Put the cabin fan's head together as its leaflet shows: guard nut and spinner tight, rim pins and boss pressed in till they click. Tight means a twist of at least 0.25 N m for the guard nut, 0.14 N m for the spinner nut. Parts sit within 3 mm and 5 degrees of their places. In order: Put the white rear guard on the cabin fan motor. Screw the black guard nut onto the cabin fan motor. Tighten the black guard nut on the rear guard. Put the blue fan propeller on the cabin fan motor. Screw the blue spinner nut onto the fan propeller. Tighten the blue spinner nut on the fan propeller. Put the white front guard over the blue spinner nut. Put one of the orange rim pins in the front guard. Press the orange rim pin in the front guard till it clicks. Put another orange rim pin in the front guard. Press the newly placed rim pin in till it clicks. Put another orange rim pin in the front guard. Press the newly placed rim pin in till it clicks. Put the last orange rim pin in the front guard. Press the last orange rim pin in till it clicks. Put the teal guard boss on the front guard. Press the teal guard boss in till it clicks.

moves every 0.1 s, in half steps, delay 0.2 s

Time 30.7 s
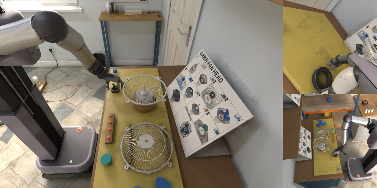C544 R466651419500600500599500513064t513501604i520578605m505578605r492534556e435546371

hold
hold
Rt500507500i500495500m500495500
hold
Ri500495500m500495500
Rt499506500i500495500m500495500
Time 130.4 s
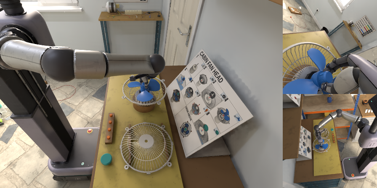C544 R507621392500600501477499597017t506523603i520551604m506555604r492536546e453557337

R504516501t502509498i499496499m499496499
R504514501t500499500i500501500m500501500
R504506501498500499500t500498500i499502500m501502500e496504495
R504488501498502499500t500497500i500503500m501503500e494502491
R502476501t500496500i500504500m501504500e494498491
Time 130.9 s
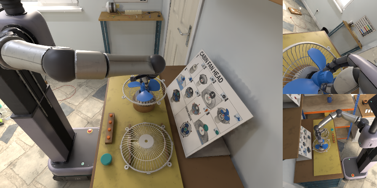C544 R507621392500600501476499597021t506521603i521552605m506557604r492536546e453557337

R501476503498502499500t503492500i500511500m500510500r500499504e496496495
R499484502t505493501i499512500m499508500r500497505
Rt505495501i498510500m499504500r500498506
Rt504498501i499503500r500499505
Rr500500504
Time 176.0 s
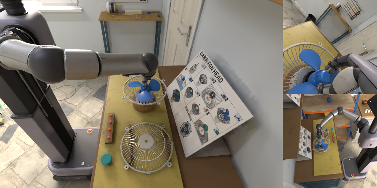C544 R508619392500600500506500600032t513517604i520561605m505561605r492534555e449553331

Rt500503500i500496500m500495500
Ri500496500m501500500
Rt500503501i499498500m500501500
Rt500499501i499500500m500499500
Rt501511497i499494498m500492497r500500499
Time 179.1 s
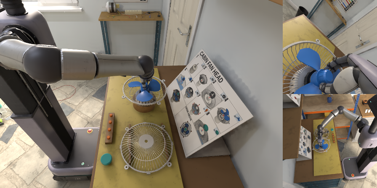C544 R508621391500600501521499598025t509520604i520557605m506558605r492536547e447552330

Ri500504500r500499505
Rr500499504
Rt501500500r500500503
hold
R498500503r500500501
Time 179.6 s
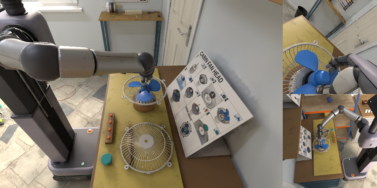C544 R508618391500600500522500598041t512513605i520566605m506566605r492534554e447551330

R498502503t501500500
hold
R497502501
hold
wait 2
Rt500504500i500496500m500496500
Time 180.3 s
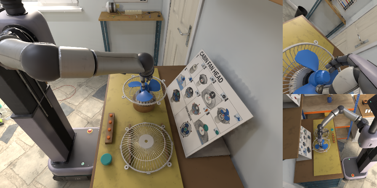C544 R507619391500600500522500598041t513513604i520566605m506566605r492534555e447551330

Rt500505500i500495500m500495500
Rt500505500i500495500m500495500
Rt500504500i500495500m500495500
Rt500504500i500495500m500495500
Rt500504500i500495500m500495500
Rt500504500i500495500m500499500
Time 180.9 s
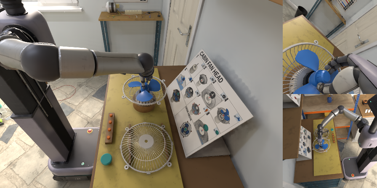C544 R507619391500600500522500598029t513518605i520560605m506559605r492534555e447551330

Rt500504500i499500500
Rt500501500i499499500m500498500
Rt501513496i499493498m499492497r500500499
Rt502524491i498486496m499486495r500500498
Rt503531486i498482494m499482492
Rr500500498
Rt503530487i498482494r500500498
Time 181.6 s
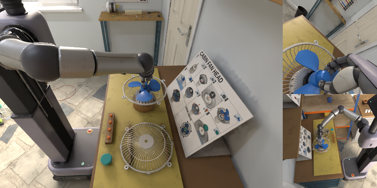C544 R507619391500600500522500598020t513524604i520556605m505557605r492534554e447551330

R501498503498502499500t502526489i497485495m500484493r500500498
R501504503498514499500t501521492i498488496m500487495r500500498
R501510503498526499500t501523492i497488496m500486495r500500498
R499516502500534500500t502526489i498486495m499485494r500500498
R500520500500536500500t503530487i497485495m499484493r500500498
R500524500500526500500t504531486m498483493r500501498
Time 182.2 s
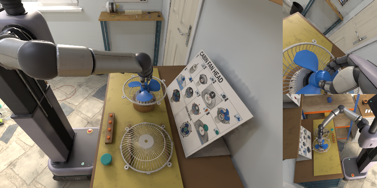C544 R507619392500600500531500595020t512523604i520555605m506556605r492534550e446549330

Rt506531486
hold
R504522498
Rr500501499
hold
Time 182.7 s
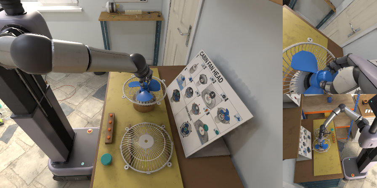C544 R507621392501600501544499590018t511524604i520553605m504556605r492535548e445546330

hold
R504508501499498502500t503516495i499493498m501491497
R503512499499496502500t500501500i500499500m500499500r500499501
R503508499t500499500i500502500m500501500
R500500500499500502500t500498500i500503500m499503500
R500482500499502502500t499497500i500504500m499504500
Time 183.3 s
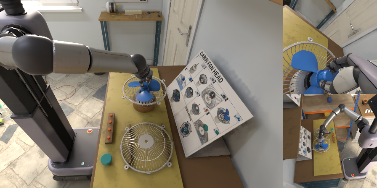C544 R507621392501600501543499590019t512523604i521553605m505556605r492535547e445547330

R499472502499504502500t500492500i500508500m500508500r500500502
R498474503t500491500i499510500m501508500r500499504
R498484503t501494500m501505500r500499505
Ri499503500m501502500r500499505
hold
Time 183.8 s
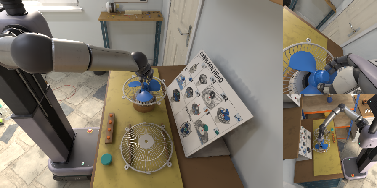C544 R508618391500600500544500590035t512516604i521562605m504564605r492534550e444545330

hold
R499504502
R498510503
Rr500500501
hold
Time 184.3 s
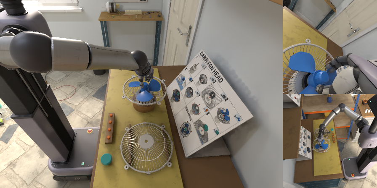C544 R508618391500600500544500590040t512513604i520566605m505566605r492533555e444545330

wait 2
Rt500504500i500496500m500496500
Rt500505500i500495500
Rm500495500
Rt500504500i500496500m500496500
Ri500496500m500496500
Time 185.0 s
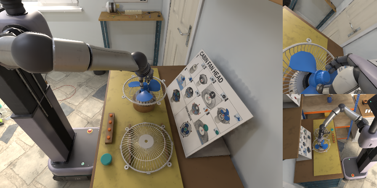C544 R508619392500600500544500590035t513516604i520563605m505563605r492533556e445545330

Rt500503500i500496500m500496500
Rt500503500i500496500m500496500
Rt500503500i500496500m500496500
Rt500503500i500501500m501500500
Rt500504499i500498499m500498499
Rt501517496i499492498m500492497r500500498
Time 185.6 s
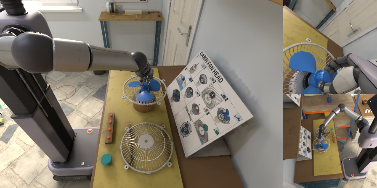C544 R508619392500600500544500590024t513521604i520557605m505557605r492533556e445545330

Rt503528489i498485495m499485494
Rt503530487i498484495m499484493r500500497
Rt503530487i498483494m500483493
R499498502m500484493r500500498
Rr500500498
Rr500500498
hold
R499500502500502500500r500500498
R499504502500512500500
R499510502500522500500
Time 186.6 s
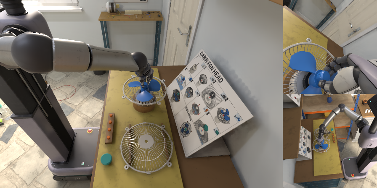C544 R508619391500600500544500590019t513524604i521555605m504555605r492533551e445545330

R499516502500530500500r500501498
R499520502500530500500
R500524500500522500500t506530486
R500524500499512502500
Rt507531486i497486495r500501499
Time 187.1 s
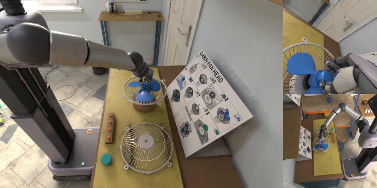C544 R507619392501600501557499582019t510523604i521554604m504555604r492534548e444541332

hold
hold
R503512499499498502500t505524491i498490497m500489496
R501518498498496503500t502509498i499497499m500496499
R499516497498498503500t500499500i500501500m500501500
R499510497t500498500i500502500m500502500
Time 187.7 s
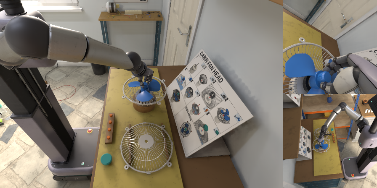C544 R507620392501600501561499579019t508523603i521553604m504555604r492535547e444539333

R499496497499502502500t500497500i500503500m500503500
R498480499500504500500t500496500i500503500m500503500
R497478501t502492500i500509500m500509500r500499504
Rt503493500i499510500m501507501r500498505
Rt503495501r500498505
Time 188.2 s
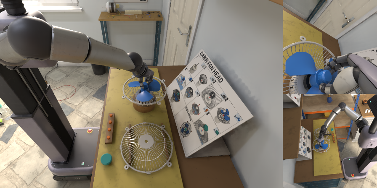C544 R508620391500600500561500579026t508519604i521557605m504558604r492535547e444538333

Ri499503501r500499505
Rt502500501r500500504
hold
R499500502i500499500
R499502502
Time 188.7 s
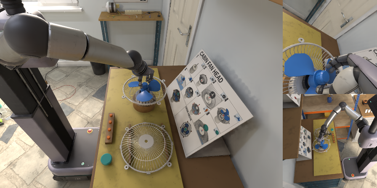C544 R508618391500600500561500579041t512512604i520567605m505565605r492533554e444537333

hold
R499502502
hold
hold
hold
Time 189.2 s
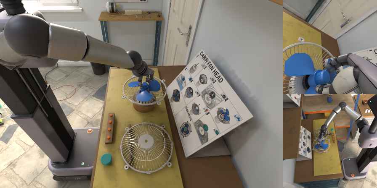C544 R508619391500600500561500579040t513513605i520566605m505565605r492533555e444538333

Rt500505500i500495500m500496501
hold
Rt500505500i500495500m500495500
Rt500505500i500495500m500494500
Rt500505500i500495500m500494500
Rt500505500i500494500m500495500
Rt500505500i500499500m500499500
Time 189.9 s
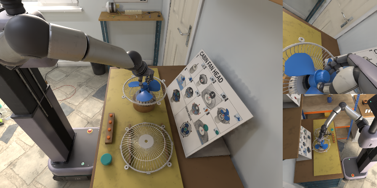C544 R508619391500600500561500579026t513520605i520558606m505558606r492533555e444538333

Rt500502499i500498499m500498499
Rt501514496i499493498m500492497r500500499
Rt502525490i498486495m499486494r500500498
Rt504532486i497482494m499483492r500500497
hold
Rr500500498
Rm499483493r500500498
Rr500500498
hold
Rr500500498
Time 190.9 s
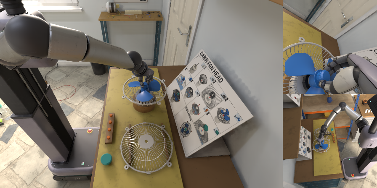C544 R508619391500600500561500579020t512524604i519556605m504556605r492534551e444538333

hold
R499500502500506500500
R499506502500516500500r500501498
R499512502500524500500
R499518502499530502500
R499522502499526502500
R499524502i498483494m501485493r499501499
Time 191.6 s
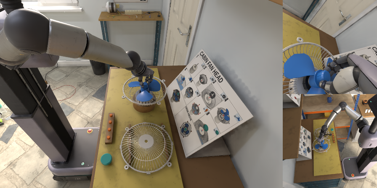C544 R508619392501600501568499573019t510524604i519556605m503555605r492534548e444533338

hold
hold
hold
R496514502499502502500t509530486r500501500
R496516502499510502500
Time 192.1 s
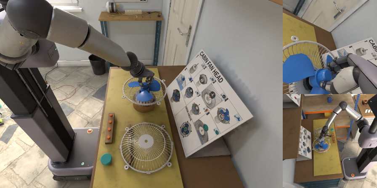C544 R508621391501600501575499566017t509525604i520555605m504553604r491535547e445530342

R495518504499520502500
R495520504498528503500
R498520503498528503500
R498520503498520503500t508530487
hold
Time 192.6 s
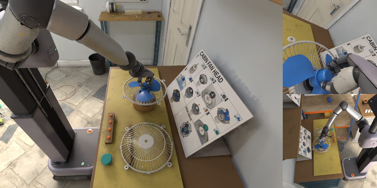C544 R508621391501600501582498557016t508525603i520554605m504553604r491536547e445524352

R497518501
R497518501
hold
hold
R499510502499498502500t505516495i499493498m501493497
R497516501t501500500i500499500m500499500
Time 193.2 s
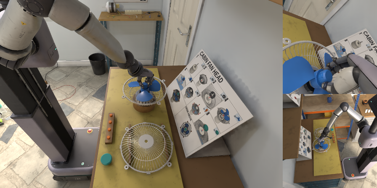C544 R508621392502600500586498552016t506525603i520554604m504553604r491536547e445523355

R497512501499498504500t500498500i500501500m500501500
R497504501499500504500t500498500i500503500m499503500
R494486501t500497500i500504500m500504500
R494474501499502502500t502492501i500510501m500509501r500499502
R496474502t505491501i500512501m501510501r500499504
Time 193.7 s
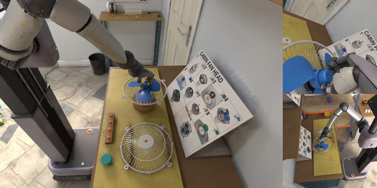C544 R508622392500600500585500552021t505522603i521556604m504556604r491536547e445523354

Rt506493501i499508501m501507501r500499504
R499494502i499502500r500499505
Rt503499500r500499504
Ri500499500r500499504
hold
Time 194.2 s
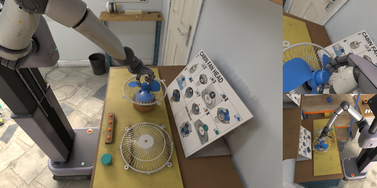C544 R507618391500600500586500551040t511513604i520566605m505565605r491535552e443521354

hold
R498500503500498500500t501503500i500498500m500498500
R498502503500496500500t501508499i500496499m500496499r500500499
R499502504500494500500t501503500i500498500m500498500r501500500
R499504504500486500500t500499500m501501500
R497504508500452500500r500500501
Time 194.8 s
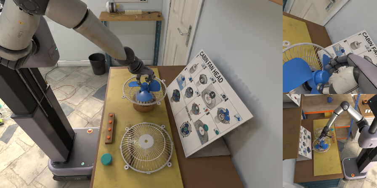C544 R507618391500600500585500553033t513518604i520563605m505563605r491534555e443521354

R497502505500414500500t500497501i500501500e509614364
R501500496500386500500
R502498489501372498500
R501498491501366498500
R500496500503364499500e549598531
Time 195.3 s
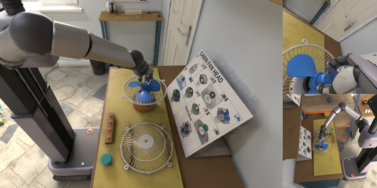C544 R507619392499600499538501592037t513515605i520564605m506564605r491534555e446544332

R498498503503364499500
R496500502502364501500
R496500502502364501500
R496500502499364502500
R497498505499364502500
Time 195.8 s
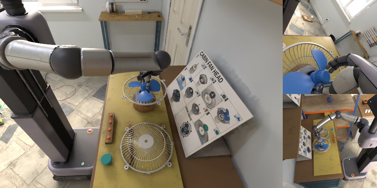C544 R508619391501600500449500586037t513515605i520564605m506564605r491534555e455558341

R497498505497366501500
R497496505497400501500
R495496504497444501500
R497496501
R498498499498496499500
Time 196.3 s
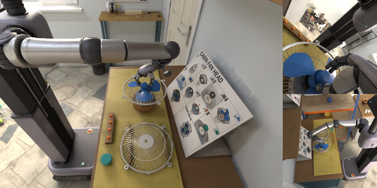C544 R508619392500600501401499512037t513515605i520564605m506564605r491534555e463565368

hold
Rt500504500i500498500m500498500
R499498502500502500500t500506500i500495500m500495500
R497498501500504500500t500506500
R497498501500508500500t500505500i500495500m500495500
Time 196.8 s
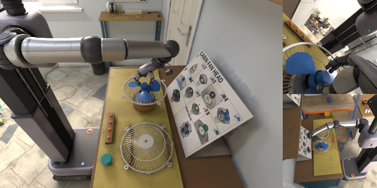C544 R508619392500600500400500508035t513516605i520563605m506564605r491534555e463565370

R497498501498508499500t500505500i500495500m500495500
R499498502498508499500t500500499i500495500m500495500
R497498501500508500500i500495500m500495500
R497498501500508500500t500505499i500498500m500499500
R497498501500508500500t502519495i499493498m499494497r500500498
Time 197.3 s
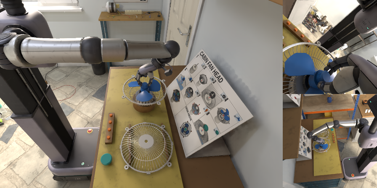C544 R508619392500600500401500513024t512520605i520557606m506557605r491534555e463565370

R499498502500508500500t503531489i498488495m499488494
R499496502500508500500t505535485i497485494m499485493r500500497
Rt505533485
R496496502t506532486i498484495m499485493r500500498
Rr500500498
